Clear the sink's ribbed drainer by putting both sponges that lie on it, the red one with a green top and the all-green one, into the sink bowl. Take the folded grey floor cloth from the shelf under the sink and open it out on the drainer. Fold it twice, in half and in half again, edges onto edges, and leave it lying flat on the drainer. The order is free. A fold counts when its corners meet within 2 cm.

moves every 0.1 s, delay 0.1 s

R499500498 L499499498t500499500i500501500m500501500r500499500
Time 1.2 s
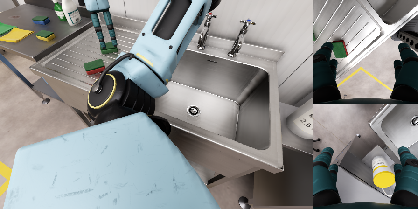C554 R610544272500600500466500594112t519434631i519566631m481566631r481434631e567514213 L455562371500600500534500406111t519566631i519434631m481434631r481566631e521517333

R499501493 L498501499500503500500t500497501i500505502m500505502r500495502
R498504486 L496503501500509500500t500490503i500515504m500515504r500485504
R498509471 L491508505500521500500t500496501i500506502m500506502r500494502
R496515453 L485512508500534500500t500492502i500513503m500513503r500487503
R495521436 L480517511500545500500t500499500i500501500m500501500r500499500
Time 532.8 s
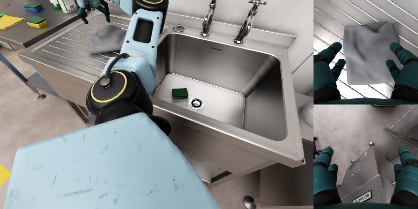C553 R606568207500600500466500594112t519434631i519566631m481566631r481434631e569518140 L430571429493586551599500514081t519549632i519452632m481453632r481546632e494541357

L493503515508498498500t500492499i500508499m500502499r500497499
L491504516509498498500t500493499i500509499m500508499r500491499
L491504517509498498500t500495500i500510500m500505500r500495500
L491505517509497498500t500490500i500509500m500510500r500489500
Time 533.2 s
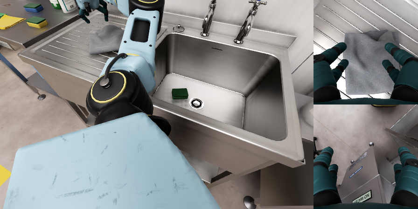C553 R606568207500600500466500594112t519434631i519566631m481566631r481434631e569518140 L428572434494582557599496516063t519540631i519461631m481460631r481539631e491541357

L492506517509497498500t500497500i500503500m500503500r500497500
L492507516510497498500t500493499i500509499m500510499r500490499
L492510516509498498500t500495500i500505500m500509500r500495500
L492513517508498498500t500490500i500510500m500512500r500490500
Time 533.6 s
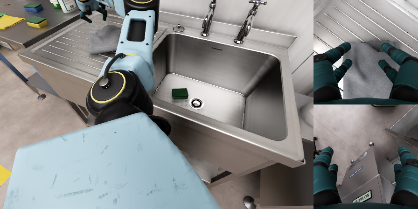C553 R606568207500600500466500594112t519434631i519566631m481566631r481434631e569518140 L426574440494576565598492519047t519532630i519469631m481469631r481531630e489542358

L492518517507498498500t500497500i500505500m500504500r500495500
L493520516506498498500t500493499i500512498m500510498r500488498
L493522515505498498500t500496500i500505500m500505500r500496500
L494522513505498498500i500504501r500497501
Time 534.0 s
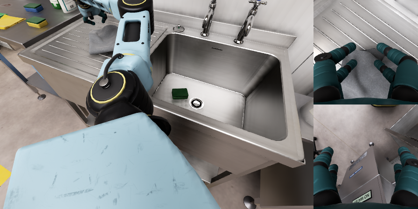C553 R606568207500600500466500594112t519434631i519566631m481566631r481434631e569518140 L423581446494572569597489520030t519524630i519478630m481478630r481522630e485544358

L495518510504499498500t500497501i500501501m500501501r500499501
L496513507t500498500i500504499m500503500r500497500
Lt500492498i500513496m500513496r500487496
Lt500498499i500505499m500504499r500496499
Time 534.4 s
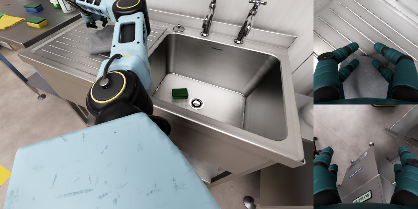C553 R606568207500600500466500594112t519434631i519566631m481566631r481434631e569518140 L422586449495570572597486520021t519520630i519483630m481482630r481518630e482545358

L499500499t500500501i500497501m500497501r500503501
Li500493502r500506502
hold
hold
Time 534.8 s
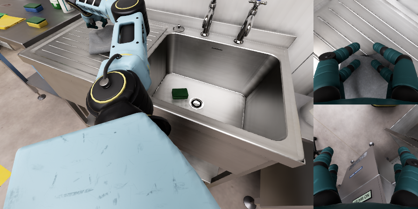C553 R606568207500600500466500594112t519434631i519566631m481566631r481434631e569518140 L422586449495569572597487520024t519520631i519480631m481480631r481520631e481545358

L499500499
L500502499
L500504499501500500500
L500505498
L499506498
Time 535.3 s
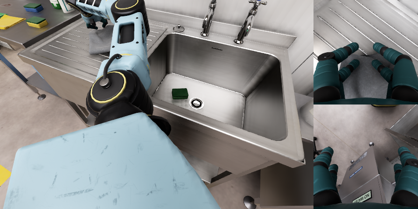C553 R606568207500600500466500594112t519434631i519566631m481566631r481434631e569518140 L422587449494569572597487520024t519520631i519480631m481480631r481520631e482545358

L499506499
L499506499
L500506499
L500507499
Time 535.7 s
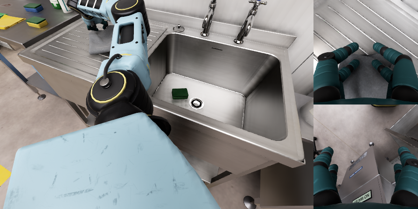C553 R606568207500600500466500594112t519434631i519566631m481566631r481434631e569518140 L422589449495569572597486520024t519520631i519480631m481480631r481520631e481546358

L500506499
L499506499
L499506498
L499507498
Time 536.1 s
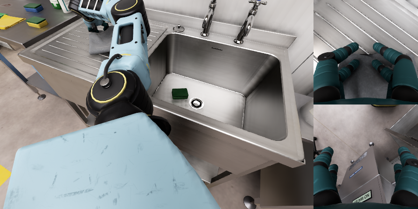C553 R606568207500600500466500594112t519434631i519566631m481566631r481434631e569518140 L422591449495569572597486520024t519520631i519480631m481480631r481520631e481546358

L499507499
L499507499501499500500
L499499499500500500500
Lr500501501
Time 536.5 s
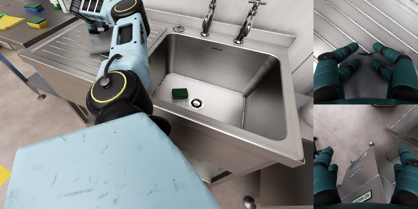C553 R606568207500600500466500594112t519434631i519566631m481566631r481434631e569518141 L422593449494569573597486521024t519520631i519480631m481480631r481520631e481547359

hold
hold
Lm500498501
hold
hold
